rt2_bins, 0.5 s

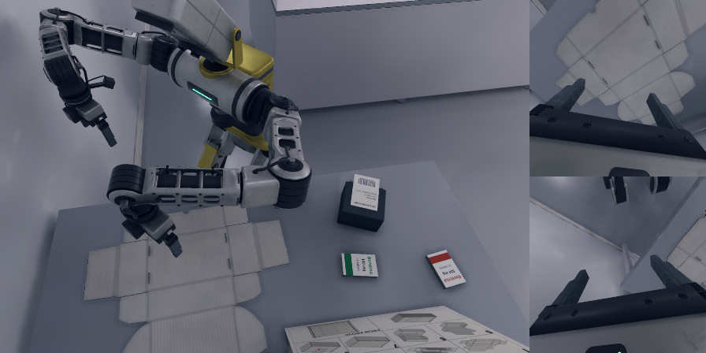R 361 -181 194, 0 0 -100, 0 100 0, 110. L 473 201 201, 0 0 -100, 0 100 0, 110. Base. Camera 578 577 887, -46 -34 -82, -61 79 1

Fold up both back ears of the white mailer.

0 128 129 128 128 128 128 0 128 129 128 128 128 128 0 137 129 187
